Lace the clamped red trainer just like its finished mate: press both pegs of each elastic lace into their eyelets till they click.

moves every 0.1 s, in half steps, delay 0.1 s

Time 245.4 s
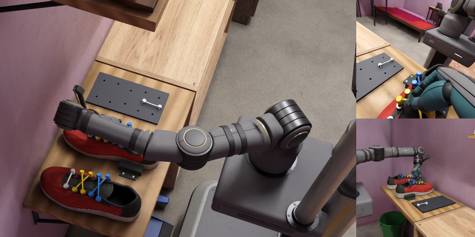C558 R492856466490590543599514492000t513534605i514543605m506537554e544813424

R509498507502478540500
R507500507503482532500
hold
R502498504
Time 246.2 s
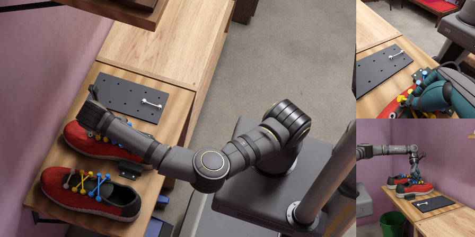C558 R492856467465584542593536504000t513534605i514543606m506537554e553810409

hold
hold
hold
hold
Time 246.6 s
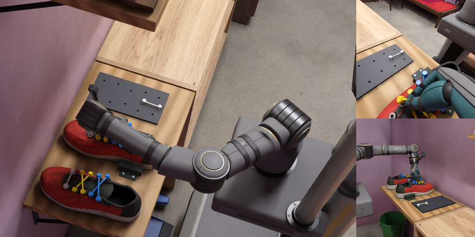C558 R492856467465584542593536504000t513535605i514544606m506537554e553811409

hold
R498500502500508498500
R494500501498518496500
R490498503498524496500
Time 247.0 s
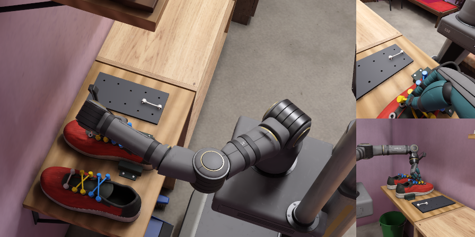C558 R492856467466584542593536504000t512535605i514544606m506537554e553811409

R488498503498526496500
R488496503498526496500
R488498503498526496500e472526548
R492498503498518496500e476530538
